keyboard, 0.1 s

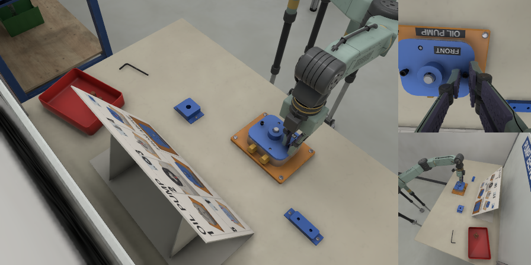R 223 690 449, 0 100 0, 69 0 -72, 13. Base. Camera 766, -1 82 57, 100 1 0

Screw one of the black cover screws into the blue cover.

> s1 q13
